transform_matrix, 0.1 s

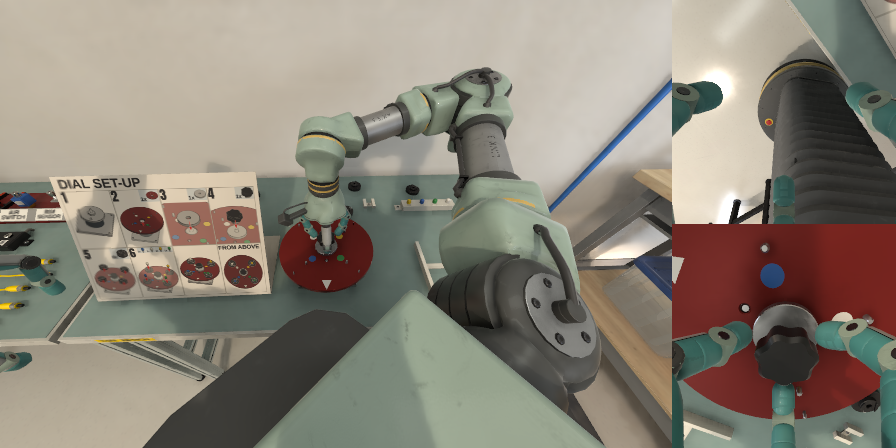R 362 -264 117, 0 0 -100, 81 -59 0, 51, tips 0 -33 146, 29 17 147, -29 16 146. L 432 198 240, 0 0 -100, 64 -77 0, 94, tips 0 55 147, 48 -27 147, -48 -27 146. Base. Camera 85 -53 539, 51 -45 -73, -66 -75 0
right matrix: 0.589 0.808 0.001 0.362 0.808 -0.589 -0.004 -0.264 -0.003 0.003 -1.000 0.117; gripper: 0.051; thumb: 0.000 -0.033 0.146; index: 0.029 0.017 0.147; middle: -0.029 0.016 0.146
left matrix: 0.769 0.639 0.000 0.432 0.639 -0.769 0.001 0.198 0.001 0.000 -1.000 0.240; gripper: 0.094; thumb: 0.000 0.055 0.147; index: 0.048 -0.027 0.147; middle: -0.048 -0.027 0.146
base: 0.000 0.000 0.000

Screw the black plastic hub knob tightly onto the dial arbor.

right matrix: -0.042 0.999 0.002 0.362 0.999 0.042 -0.002 -0.263 -0.003 0.002 -1.000 0.117; thumb: 0.000 -0.034 0.146; middle: -0.030 0.017 0.147
left matrix: 0.769 0.639 0.000 0.432 0.639 -0.769 0.001 0.197 0.001 0.000 -1.000 0.240
